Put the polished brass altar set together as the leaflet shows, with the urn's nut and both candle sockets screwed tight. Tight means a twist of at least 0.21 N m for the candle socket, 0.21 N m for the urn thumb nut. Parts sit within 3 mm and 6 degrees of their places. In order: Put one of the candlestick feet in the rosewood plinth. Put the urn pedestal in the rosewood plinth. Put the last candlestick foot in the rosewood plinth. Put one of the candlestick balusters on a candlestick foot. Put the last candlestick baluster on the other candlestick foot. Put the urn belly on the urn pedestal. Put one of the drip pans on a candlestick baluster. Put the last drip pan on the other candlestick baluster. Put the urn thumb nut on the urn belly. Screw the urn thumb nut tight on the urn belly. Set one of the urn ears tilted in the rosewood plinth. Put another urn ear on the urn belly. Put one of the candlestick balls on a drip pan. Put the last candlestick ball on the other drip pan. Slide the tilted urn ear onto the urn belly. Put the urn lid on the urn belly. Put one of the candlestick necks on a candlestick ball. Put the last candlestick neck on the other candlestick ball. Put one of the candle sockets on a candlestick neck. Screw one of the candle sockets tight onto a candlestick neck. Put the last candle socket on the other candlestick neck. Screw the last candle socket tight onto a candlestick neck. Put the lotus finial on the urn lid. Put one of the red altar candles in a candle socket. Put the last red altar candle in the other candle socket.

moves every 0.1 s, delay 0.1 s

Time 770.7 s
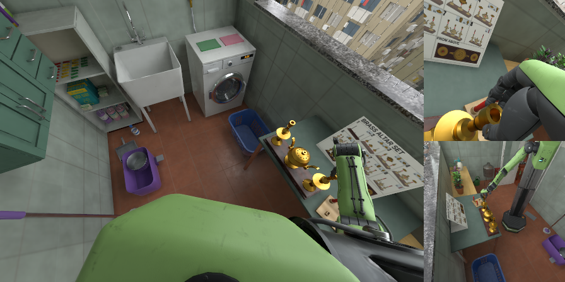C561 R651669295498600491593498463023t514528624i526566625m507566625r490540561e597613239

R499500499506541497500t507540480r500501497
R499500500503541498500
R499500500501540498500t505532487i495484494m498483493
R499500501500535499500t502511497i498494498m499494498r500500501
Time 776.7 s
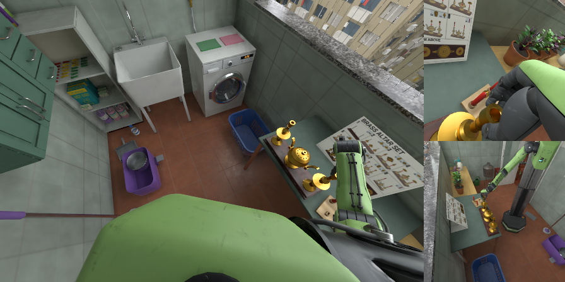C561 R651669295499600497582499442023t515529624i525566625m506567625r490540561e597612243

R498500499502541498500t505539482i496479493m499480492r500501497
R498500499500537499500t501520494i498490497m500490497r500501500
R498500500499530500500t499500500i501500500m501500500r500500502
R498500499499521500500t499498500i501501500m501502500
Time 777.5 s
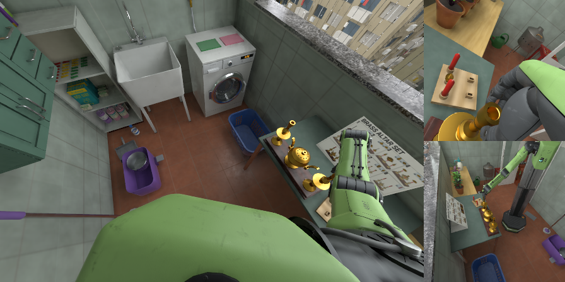C561 R650669294500600499529499404031t516525624i525571626m506571625r490541561e597604264

R501500499501461501500t500496500i499503499r500500504
R500500499499451502500i499500500
R500500501495447504500i500499500r500500502
R500500503490445504500t500505500i500496500m500496500r500500502
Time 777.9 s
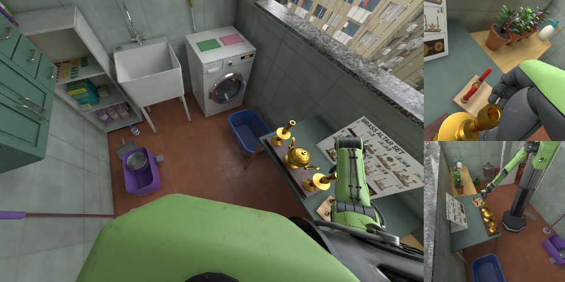C561 R650669294499600498577499436039t515520624i523574625m506573625r490540565e596611249

R500501505487445504500r500500501
R499501505486450502500i500496500m500496500
R498501503487458500500t500503500i500496500m500496500
R498501502491471499500t500503500m500496500
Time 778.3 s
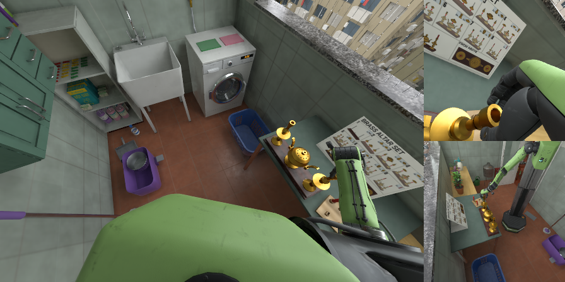C561 R651669295504598479600498506030t515524624i524570625m506569625r490540566e598612235

Rt500503500i500496500m500501500
R499500501501503500500t500504500i500501500
R499500501505515501500t501513497i499494499m500493498r500500499
R500500500508525501500t503528490i498486496m500484494r500500497
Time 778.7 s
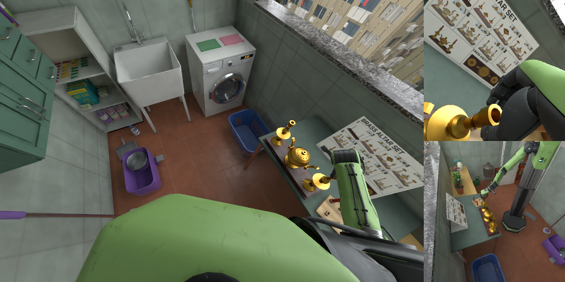C561 R651669295507597475598498519028t515526624i524569625m506570625r490540566e598612232

R501500498510533500500t504528489i498484495m500483494
R501500498511538499500t505531487i498483495m500482493r500500497
R500499498511539498500t504531487r500500497
R499499498510539497500t504529488i498485495m499484493
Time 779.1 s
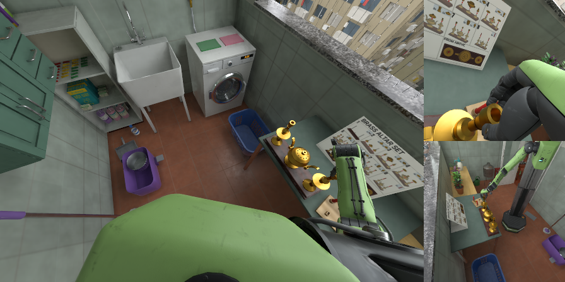C561 R651669295498599489596498471024t515529624i524567625m507568625r490541563e597613238

R499500498508540497500t504532486i497482494m499481492r500500497
R499500498505541497500t505536483i497480493m499480491r500501497
R499500499502541498500m499481492
R499500500500538499500t502522493i498489497m499489497r500500499
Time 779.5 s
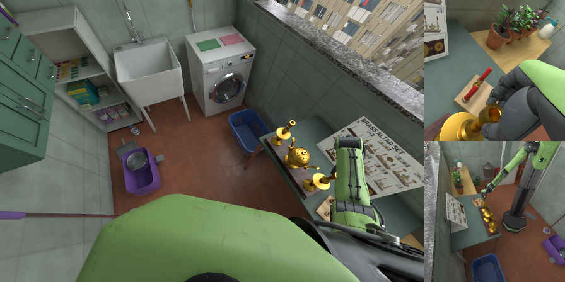C561 R651669295500600500564500423023t516529624i524567625m507567624r490541559e596611249

R499500500499531500500t500502500i500499500m500499500r500499502
R498500499499523500500t499498500i500501500m501501500
R498500499499513500500t499497500i500503500m501503500
R498500499500502500500t500497500i499504500m500504500
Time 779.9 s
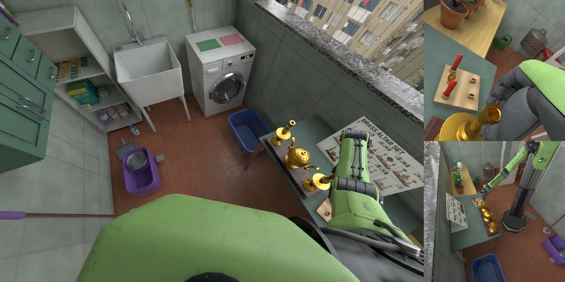C561 R650669294500600499527499404027t516526624i525569625m506568625r490540560e597605264

R499499500501492500500t500494500i499505500m500505500r500500501
R501499499501479500500m500503500r500500503
R502500498501464500500t499496500i500501500r500500504
R501500499499453501500m500500501r500500504
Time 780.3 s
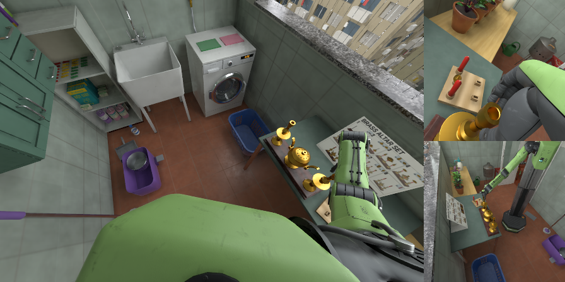C561 R651669294500600500545500411037t516521624i524574625m506573625r490540562e597607260

R500500501496447504500r500500503
R500500503491445504500t500505500i500495500m500496501
R500501504487445504500i500495500m500495500
R498501505486448502500i500495500m500494500
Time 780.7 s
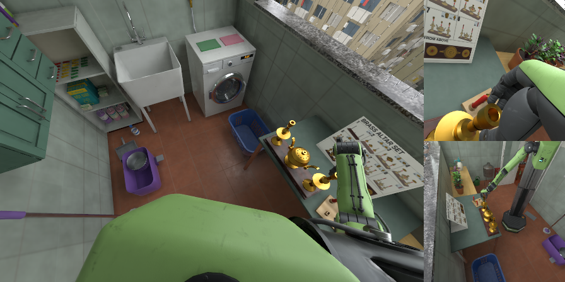C561 R651669294499599490594498467034t515522624i524571626m506571626r490540566e597612241

R498501504487456500500t500504500i500494500m500494500
R498501503490468499500t500504500i500499500m500499500
R498501502495483499500t500501500
Rt500511497i499493498m500493497r500500499
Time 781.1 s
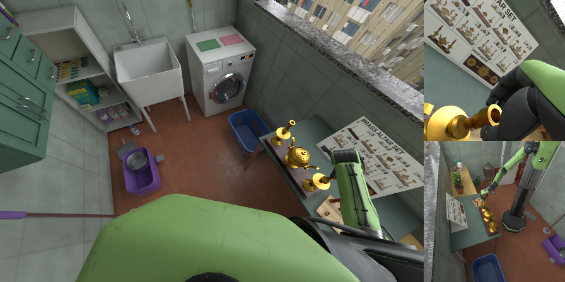C561 R651669295509596475597498523027t515526625i524568626m506568626r490540566e598612232

Rt502527490i498484495m499484493r500500497
Rt504540481i497477492m499477489
Rt505540481i497478492m499477489r500500497
R499499500500502500500i497478492r500500497
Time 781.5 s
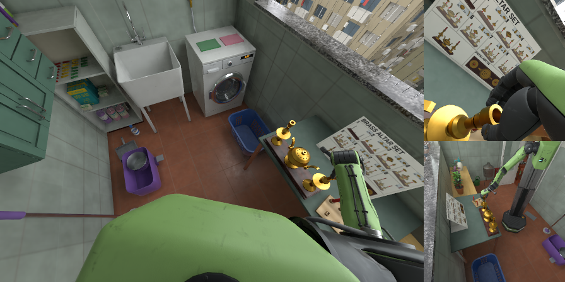C561 R650669295509596475597497525023t515528624i524567625m506567625r490540563e598612231

R500499500501506501500
R500500500504514501500r500500497
R500499499507522501500r500501497
R500499498509530500500
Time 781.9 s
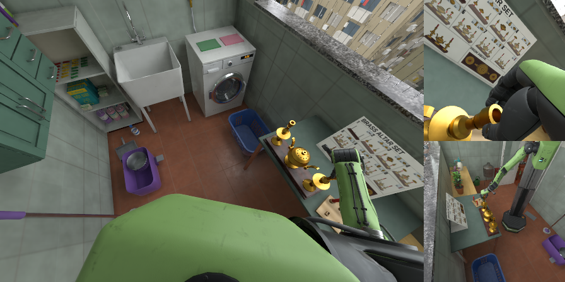C561 R651669295505597477599498511023t514529624i525566625m506567625r490540560e598612233

R500499497511537499500
R500499497511539498500r500501498
R499499497510540497500
R498499497508540497500
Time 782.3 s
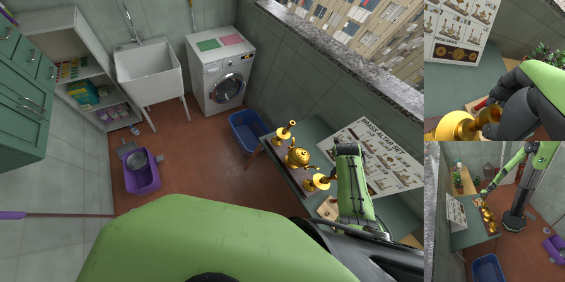C561 R651669295498600492592498461023t515528624i525566625m507567625r490542557e597613239

R498500498506541497500t506540480r500501499
R498500499503541498500
R498500499501539499500t503528490i497485496m499485495
R498500500499533499500t500507498i499497499m500496499
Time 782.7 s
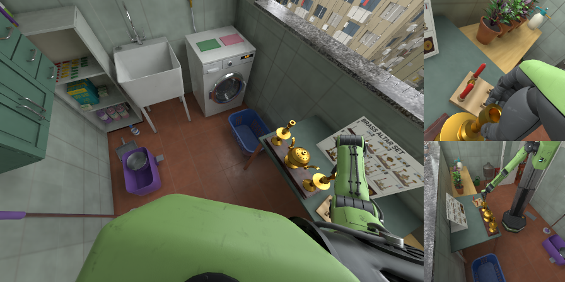C561 R651669294500600500555500416023t516528624i525566625m507566624r490543556e596610252

R498500500499525500500t499499500i500501500m500501500r500499501
R498500500499515500500t499498500i500502500m500503500
Rt499497500i500503500m500503500
R498500499500495500500t500494500i500505500m500505500r500500501
